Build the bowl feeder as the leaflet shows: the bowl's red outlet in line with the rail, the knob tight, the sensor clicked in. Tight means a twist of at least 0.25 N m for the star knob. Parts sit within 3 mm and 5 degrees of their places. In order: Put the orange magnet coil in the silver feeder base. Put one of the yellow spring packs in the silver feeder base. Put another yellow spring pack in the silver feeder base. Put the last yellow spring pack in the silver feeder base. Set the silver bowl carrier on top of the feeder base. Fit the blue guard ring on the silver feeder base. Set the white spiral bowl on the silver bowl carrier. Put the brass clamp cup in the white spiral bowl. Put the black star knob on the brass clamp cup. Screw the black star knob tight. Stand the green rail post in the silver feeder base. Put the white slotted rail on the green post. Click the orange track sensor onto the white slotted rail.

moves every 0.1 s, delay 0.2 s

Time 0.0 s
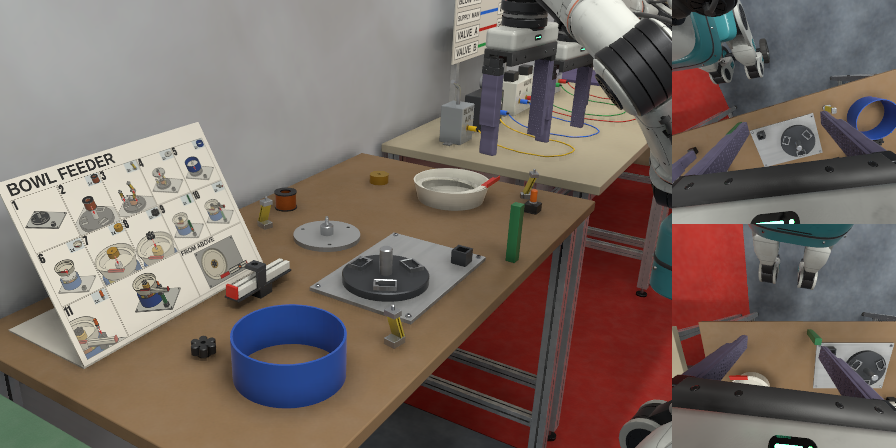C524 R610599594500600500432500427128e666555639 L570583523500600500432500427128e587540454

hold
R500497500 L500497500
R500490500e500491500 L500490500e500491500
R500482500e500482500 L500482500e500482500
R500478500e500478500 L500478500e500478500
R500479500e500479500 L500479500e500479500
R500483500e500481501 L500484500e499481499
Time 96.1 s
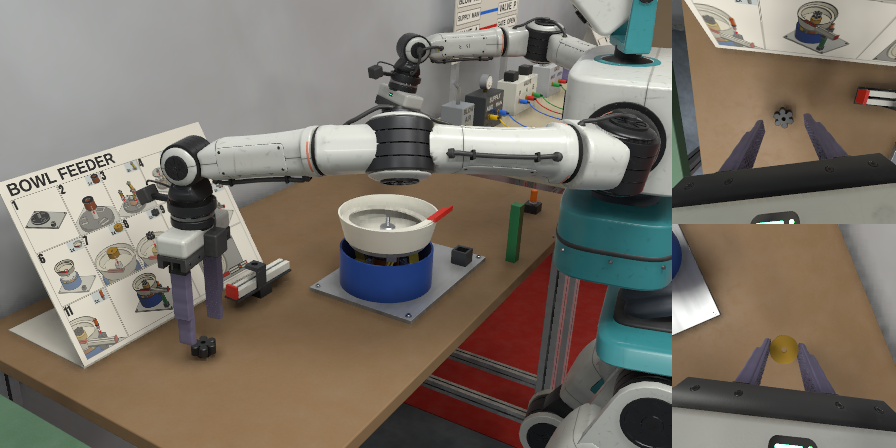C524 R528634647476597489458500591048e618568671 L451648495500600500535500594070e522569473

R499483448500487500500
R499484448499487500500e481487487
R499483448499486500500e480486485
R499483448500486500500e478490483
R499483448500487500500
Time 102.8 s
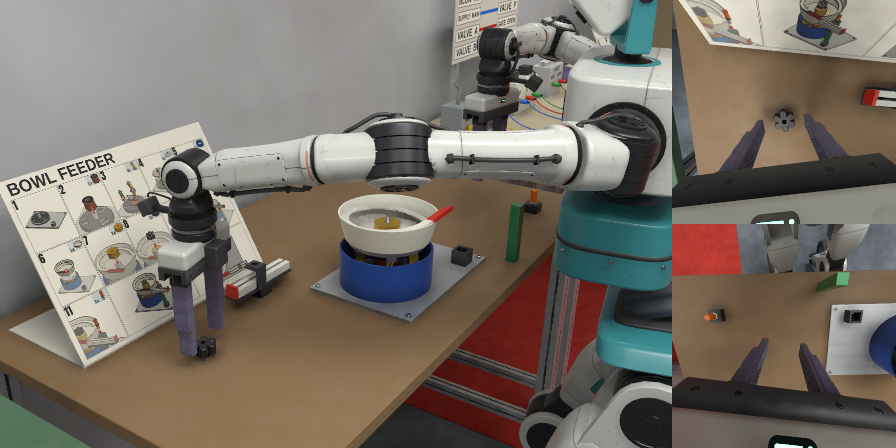C524 R580628614500600500430500428055e625567673 L451654494500600500536500593070e522572474

L499506500
L499502500
hold
L500500500500500500460
L500500500500500500460
L501500500500500500460
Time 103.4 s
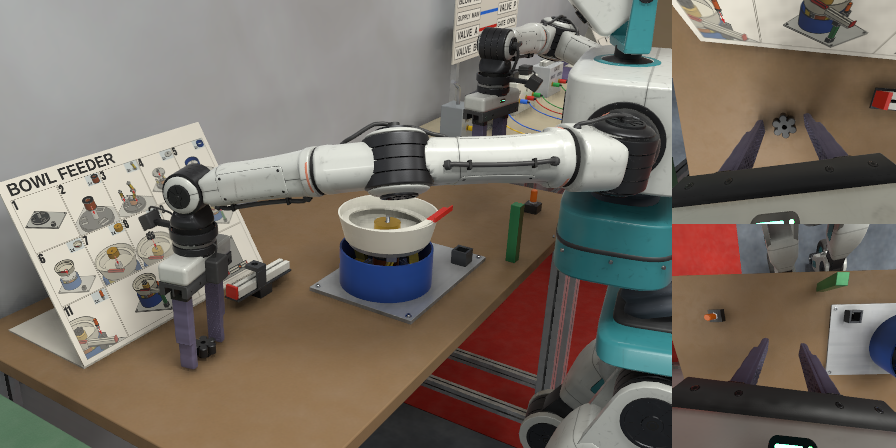C524 R580628614500600500430500428055e625567673 L451659494500600500536500593070e522575475

hold
hold
L499500500500500500460
L499500500500500500463
hold
L501498500
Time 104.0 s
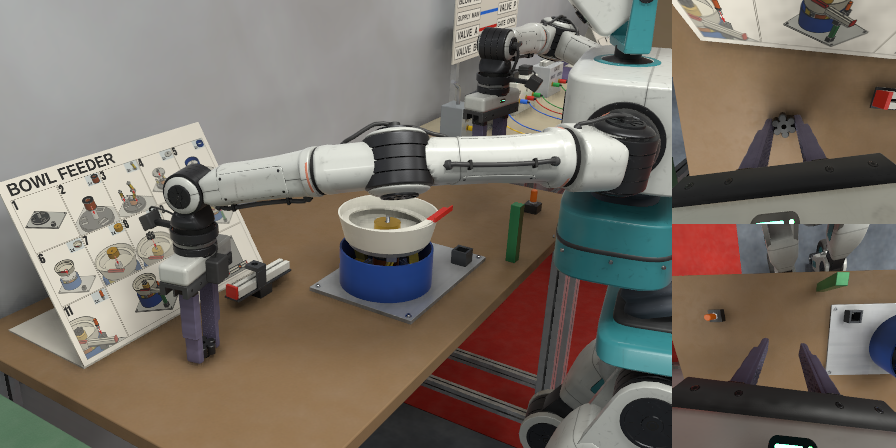C524 R580628614500600500430500428055e625567673 L451659494500600500536500593037e522575474

L500490500
L500480500
L500477500
L500479500
L500488500
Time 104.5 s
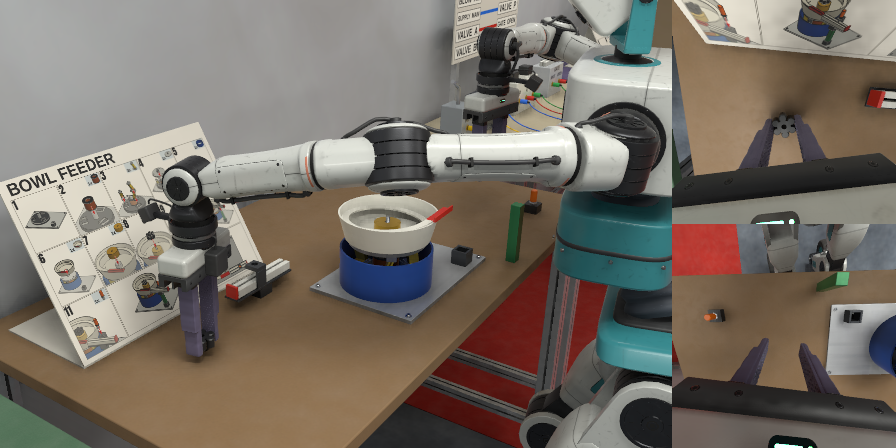C524 R580628614500600500430500428055e625567673 L451654494500600500536500593037e522572474

hold
hold
L507496505500498500500
L514490511500496500500
L523483518500493500500
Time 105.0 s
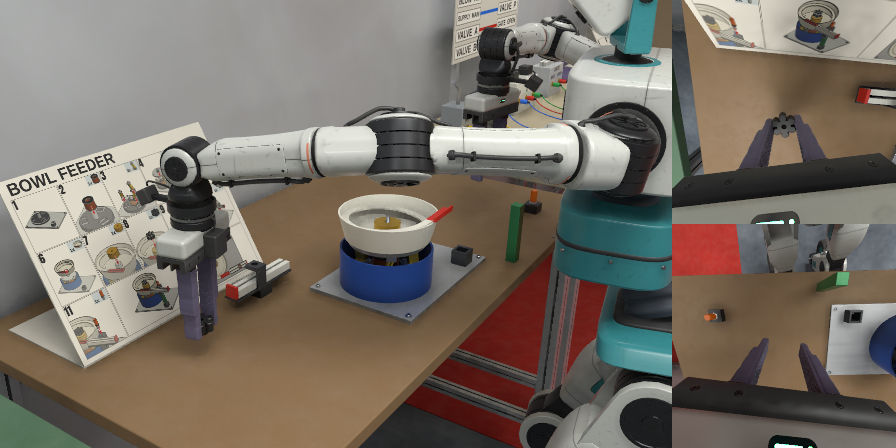C524 R580628614500600500430500428055e625567673 L451649494500600500536500593037e522570473

L531479524500490500500
L536476528500489500500
L538474530501488499500
L539473530501488498500
L539474530500488498500
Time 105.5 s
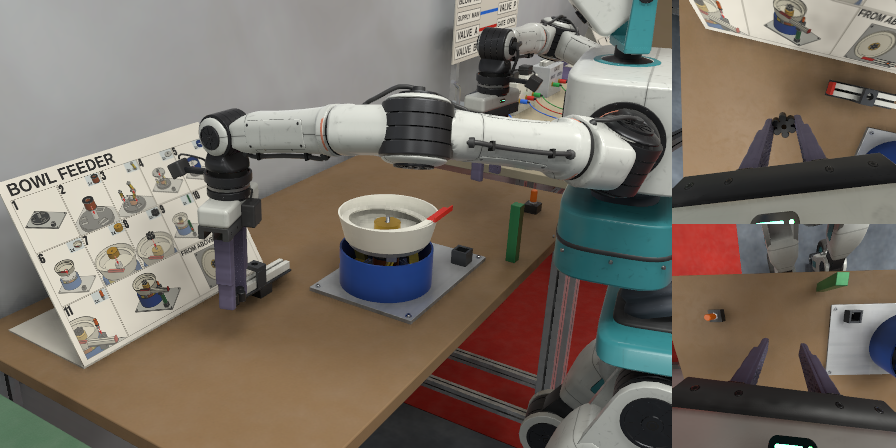C524 R580628614500600500430500428055e625567673 L465639505499600499522501598037e527560463

L538474531500488499500
L538474531500488499500
L539474531500488499500
L539476531500488499500
L540481532501487499500
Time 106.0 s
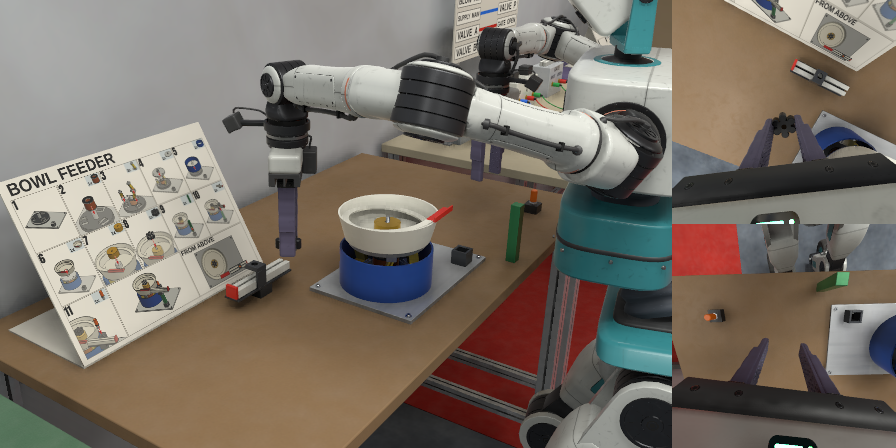C524 R580628614500600500430500429055e625567673 L486625521499600500499500600037e531551462

L542487533501487499500
L543494534500487499500
L542501534500487499500e501484523
L540507532500487499500
L536510528500488499500
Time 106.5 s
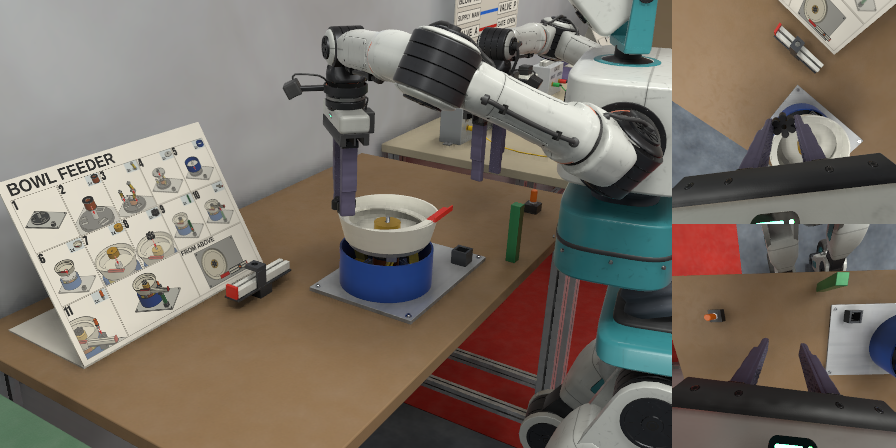C524 R580628614500600500430500428055e625567673 L508616539499600500475500597037e532542468

L527509522501492500500
L518506514501495500500
L509502507501497499500
hold
hold
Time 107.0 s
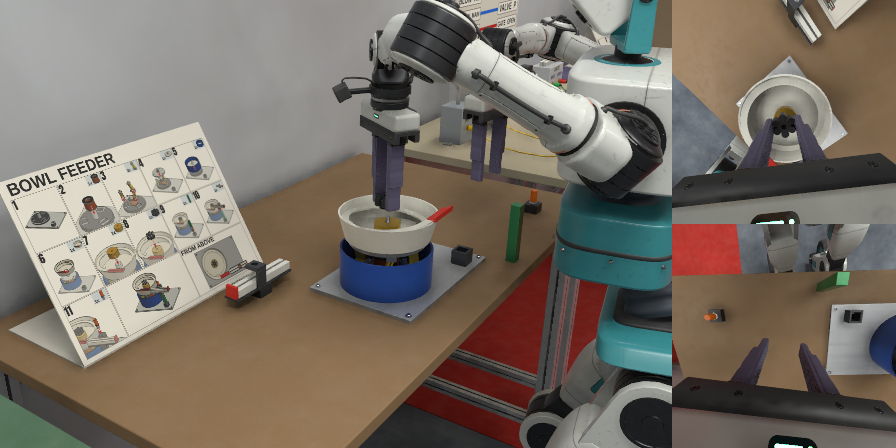C524 R580628614500600500430500428055e625567673 L525620553500600499458500591037e532537480

hold
L499504500500500501500
L499508499
L500510499
L499509500
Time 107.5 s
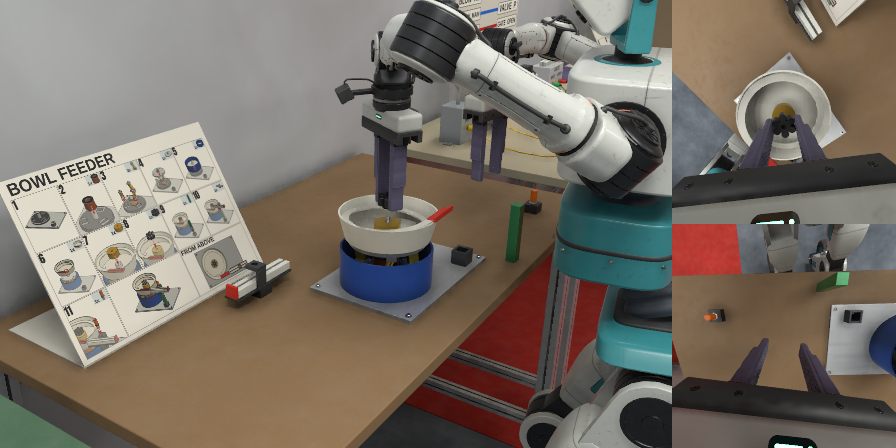C524 R580628614500600500430500428055e625567673 L525621553500600500457500590037e532538480

L500509500
L500508500
L500505500500500501500
hold
hold
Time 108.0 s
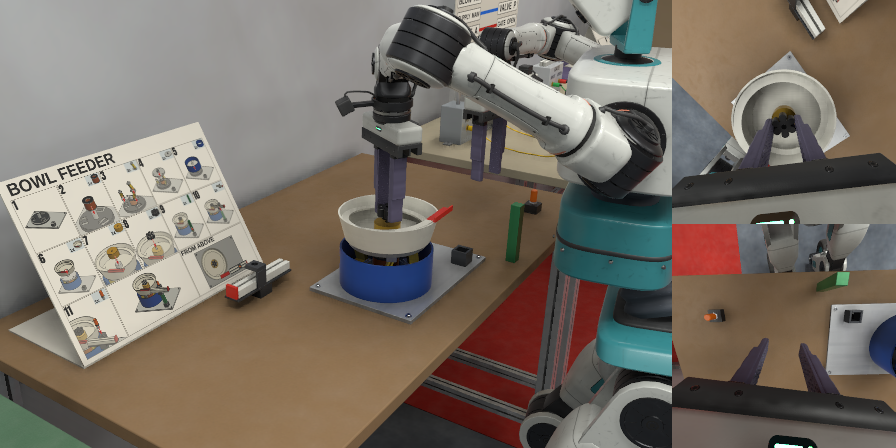C524 R580628614500600500430500428055e625567673 L525626553500600500457500590037e531539481

L499501500499523501500
L499501499499545501500
L499501499500553501500e496510497
L499501500500555501500
L499501500500555501500
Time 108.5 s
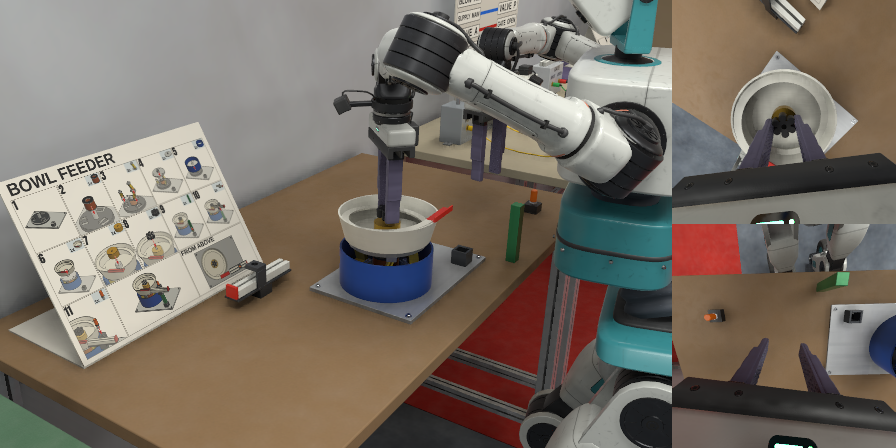C524 R580628614500600500430500428055e625567673 L526626553500600501488499599037e529542480

L499501500500554501500
L499500500501554501500e497507497
L499500500501555501500
L499500500501555501500
L499500501501554500500
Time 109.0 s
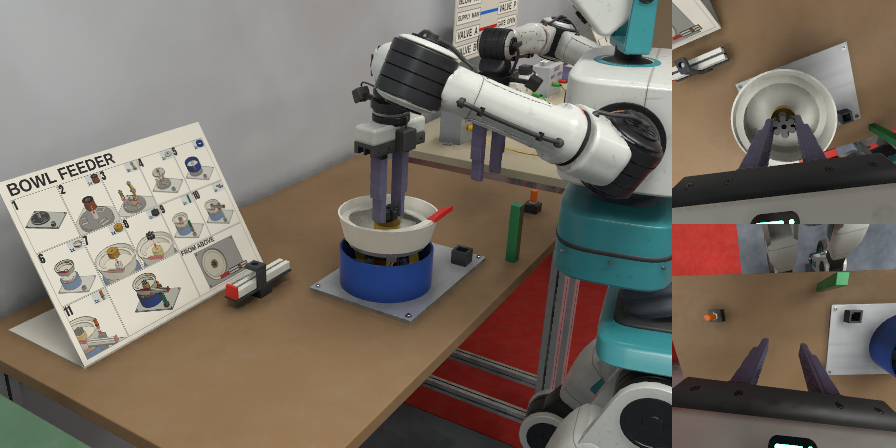C524 R580628614500600500430500429055e625567673 L525626553500600500579499562037e527547478

L499500501501553500500
L500500501501553500500e498507498
L500500500501554500500
L500500500501554500500
L500500500501554499500e498507499
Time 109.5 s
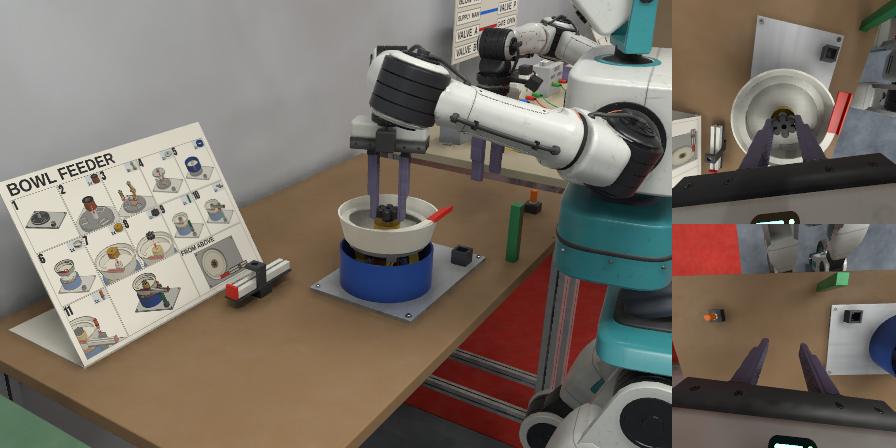C524 R580628614500600500430500428055e625567673 L525626553501600500594499465037e525552478

L500500500501554499500
L500500500501554499500
L501500500501554499500
L501500500501553499500e499504501
L501500500500553499500
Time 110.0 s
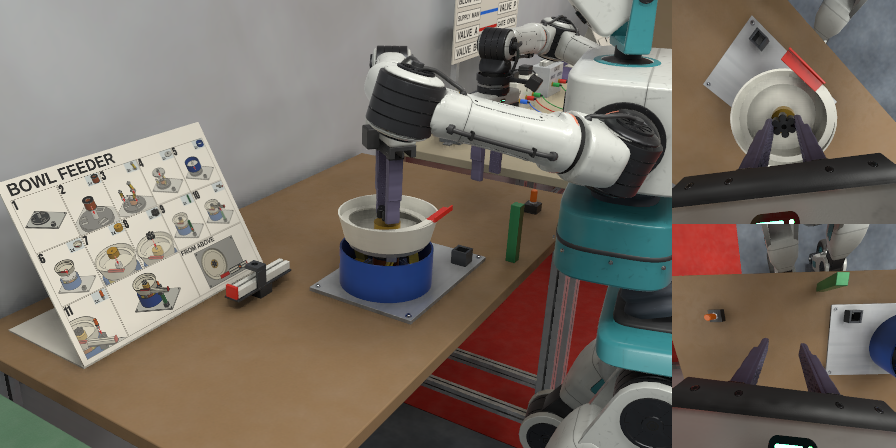C524 R580628614500600500430500429055e625567673 L525626553500600500518500402037e524557478

L501500500500554499500
L500500499500554499500
L500500499500554498500
L500500499500550499500e499503502
L501500500499531499500
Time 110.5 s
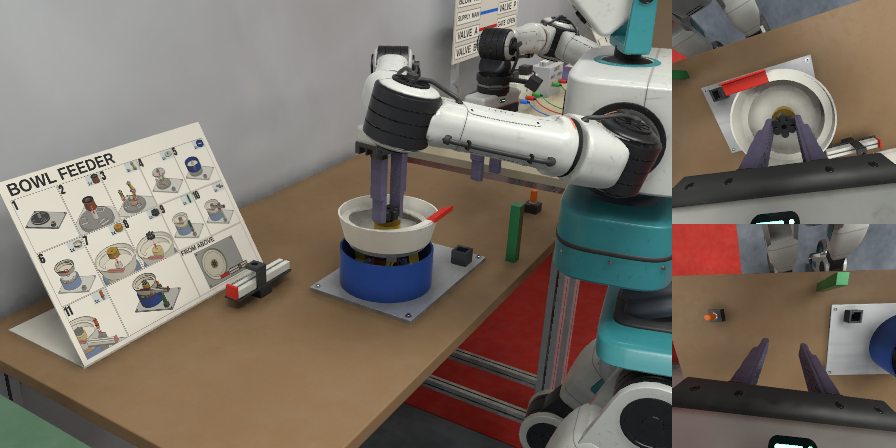C524 R580628614500600500430500428055e625567673 L525626553500600500426500433037e523560478

L501500500499511499500
hold
hold
L500500500499500499514
hold
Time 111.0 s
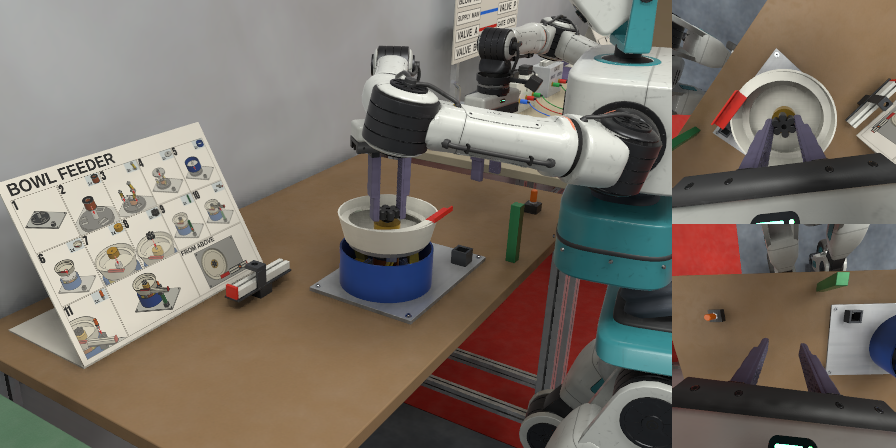C524 R580628614500600500430500428055e625567673 L525626553500600500403500475037e523561478

hold
hold
hold
hold
L500500499500497500500
L500500499500478500500
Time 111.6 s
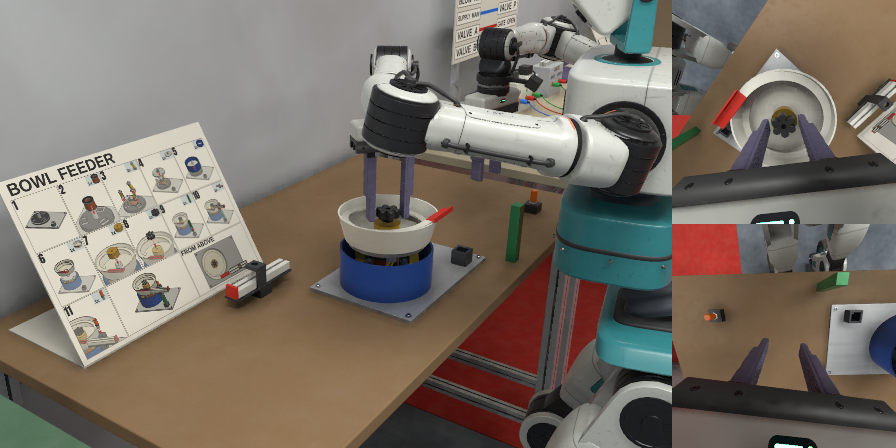C524 R580628614500600500430500428055e625567673 L525626553500600499403500475051e523561479

L500500500500458500500
L500500501500449500500
L501500501500447500500e502492500
L501500500500447500500
L500499500500447500500
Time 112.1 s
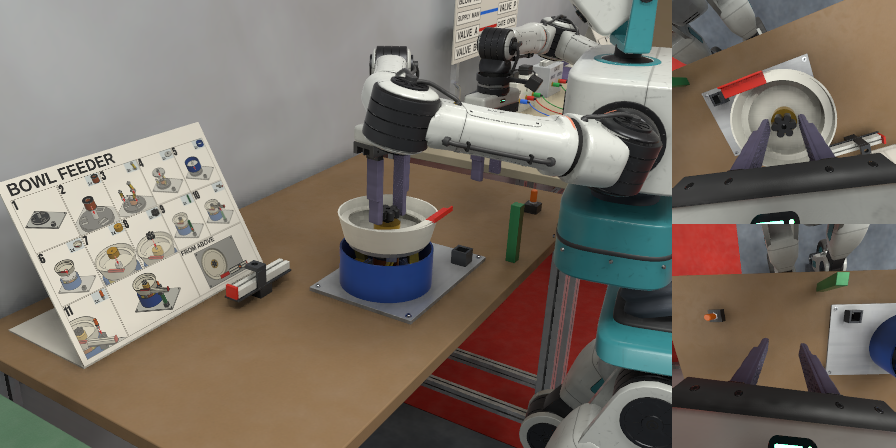C524 R580628614500600500430500428055e625567673 L525627553501600499436500423051e523560478

L500500500500447500500
L500500500500447500500e502493499
L500500500500447500500
L500500500500447500500
L500500500500447500500e503491499
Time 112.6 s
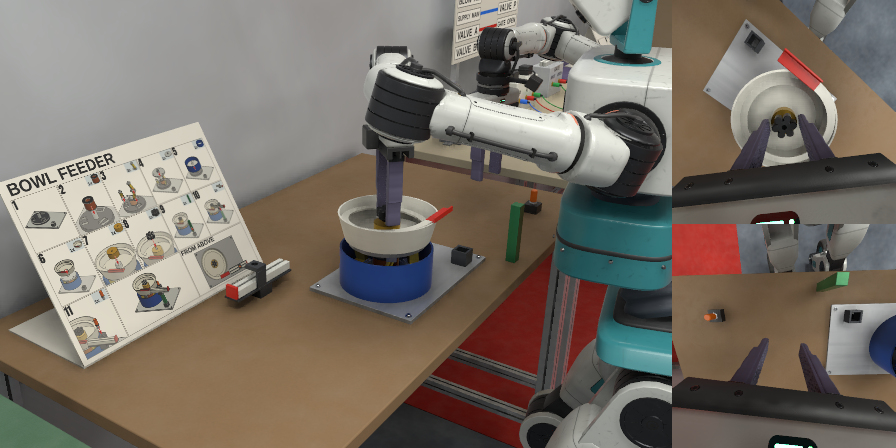C524 R580628614500600500430500428055e625567673 L525626553501600500531500405051e524557478

L500500500500447500500
L500499501500447500500
L500500500500447500500e503492499
L499500500501447500500
L500500500500448500500
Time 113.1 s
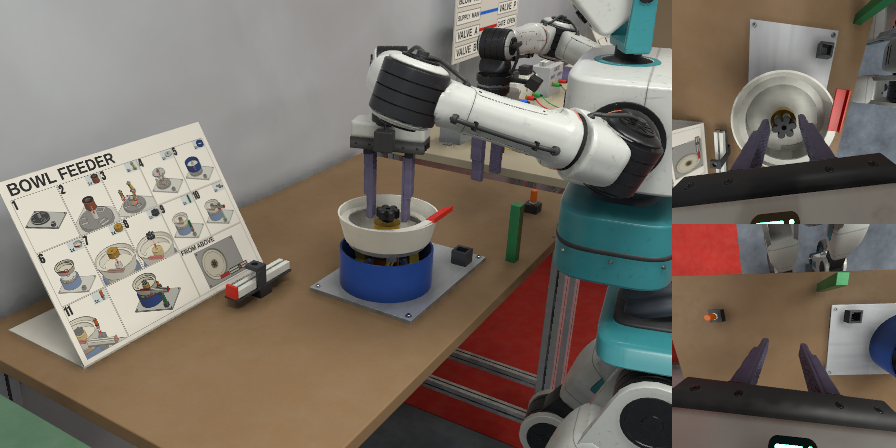C524 R580628614500600500430500428055e625567673 L525626553501600500597499476051e525553478

L500500500500448500500e504489501
L500500500500447500500
L500499500500447500500
L500500500500447500500
L500500500500447500500e505488503
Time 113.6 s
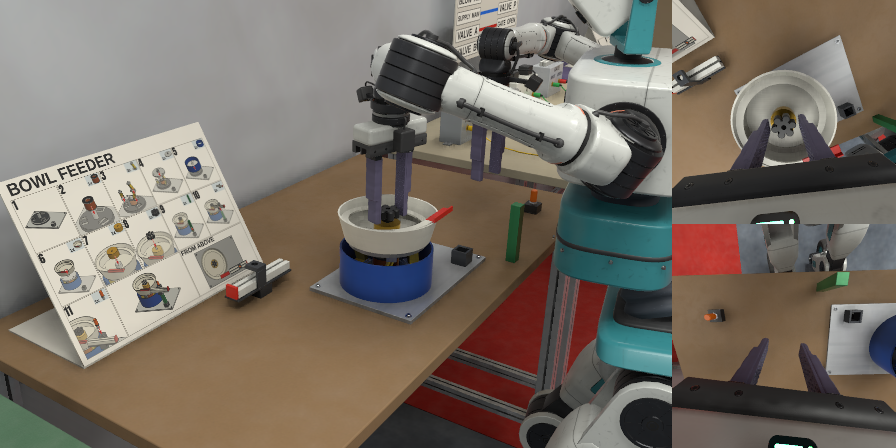C524 R580628614500600500430500428055e625567673 L525626553500600501572499569051e527547478

L500500500500447500500
L500500500499447500500
L500500499499447500500
L499500500500448501500
L500500500500451500460e507487504
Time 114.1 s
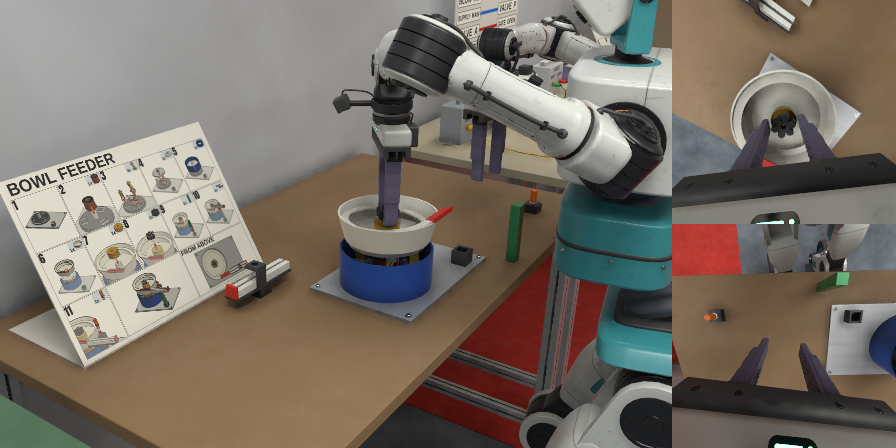C524 R580628614500600500430500428055e625567673 L525626553500600500480500598051e529542480

L501500499500469500460
L500499500500489500460
hold
L500500500500501500460
L500501500500501500490
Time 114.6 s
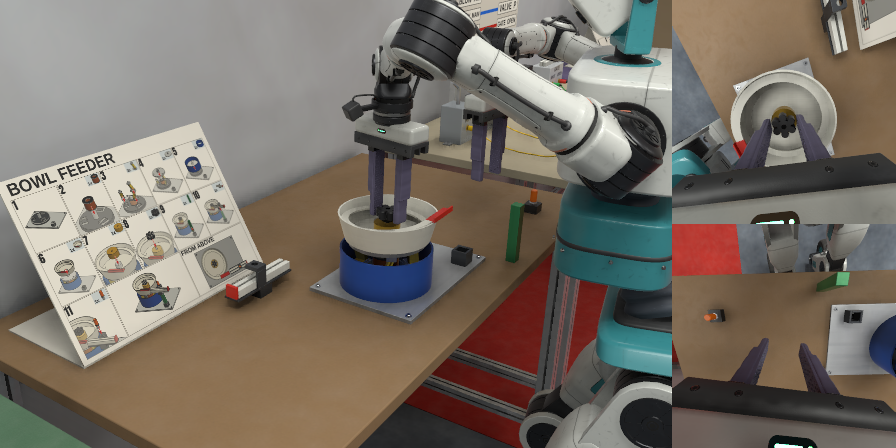C524 R580628614500600500430500428055e625567673 L525626553499600499430500571037e532537482

L500501500500504500490
L500501500500523500490
L500502500500543500500
L500502500500552500500
L500502500500555500500
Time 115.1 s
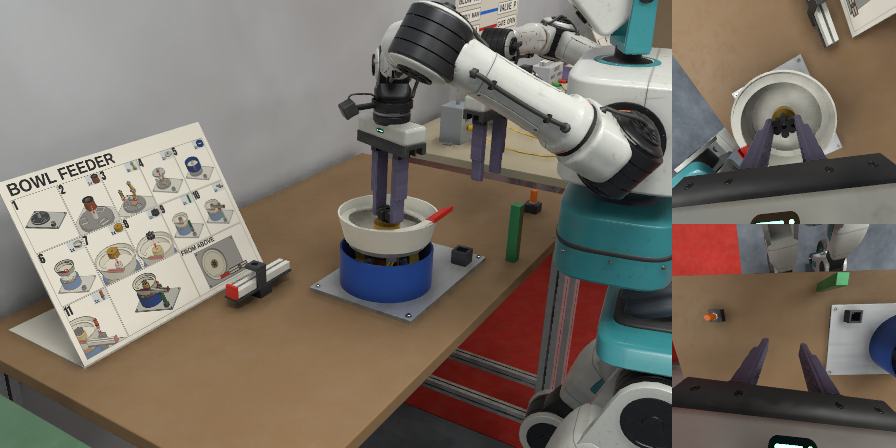C524 R580628614500600500430500428055e625567673 L525626553499600500449500586037e531538481

L500502501500555500500e495511497
L500502501500554500500
L500502501500554500500
L500501500500555500500
L500501501500555500500e496509498
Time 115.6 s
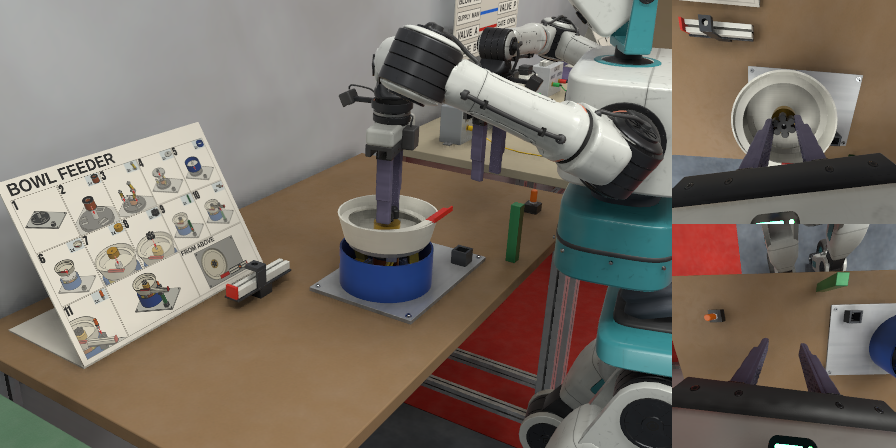C524 R580628614500600500430500428055e625568673 L525626553499600500546500589037e528545479

L500501501500555500500
L500501501500554500500
L500501501500554500500e497508499
L500501500500554500500
L500501500500554500500
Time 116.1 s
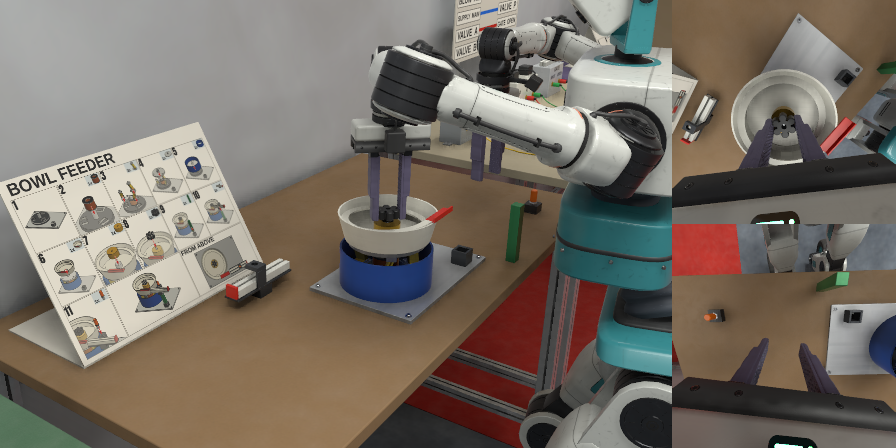C524 R580628614500600500430500428055e625567673 L525626553500600501600500505037e526550478

L500501500500554500500
L500501500500554500500e498506501
L500501500500554500500
L500501500500554500500
L500501500500554500500
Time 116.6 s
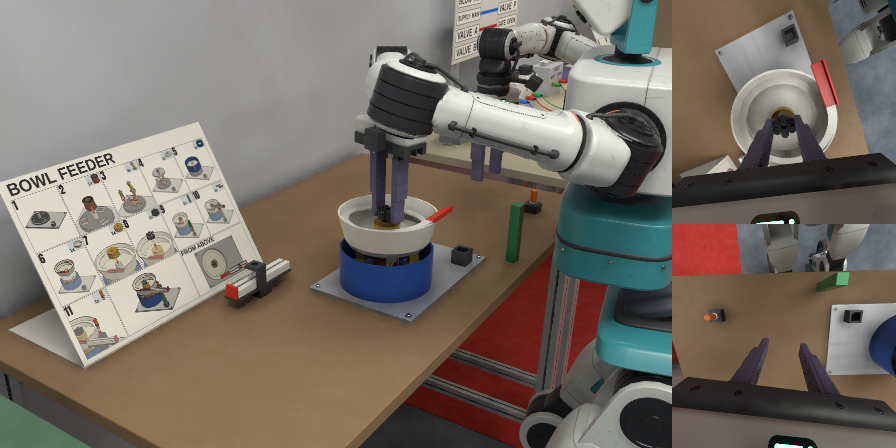C524 R580628614500600500430500428055e625567673 L525626553501600500556500417037e525555478

L500501500500554500500e498506502
L500501500500554500500
L500501500500555500500
L500501500500555500500e499504502
L500501500500554500500
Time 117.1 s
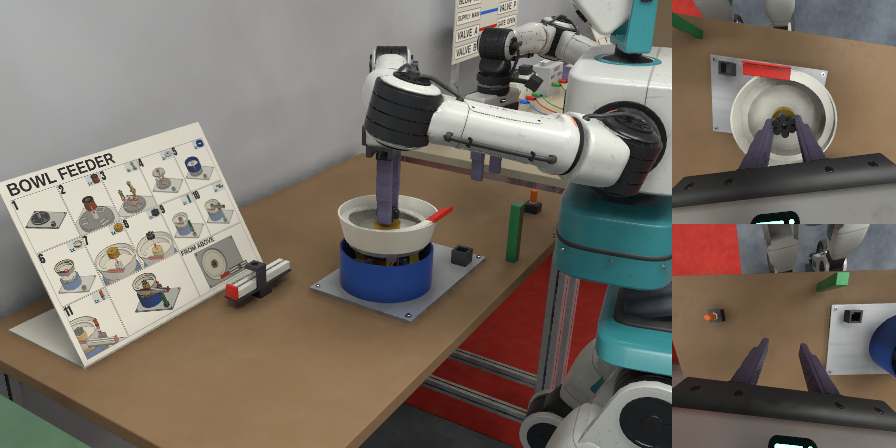C524 R580628614500600500430500428055e625567673 L525626553501600500458500409037e523559478

L500501500500554500500
L500501500500550500500
L500501500500531500500
L500501500500511500500
hold
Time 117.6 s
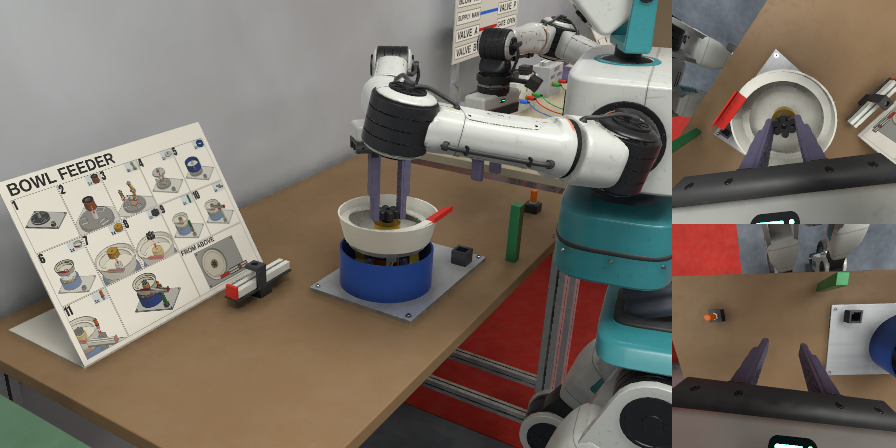C524 R580628614500600500430500428055e625567673 L525627553500600499402500482037e523562479

hold
L500501500500500500514
hold
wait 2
L500500500500496500500
L500499500500477500500e501495500
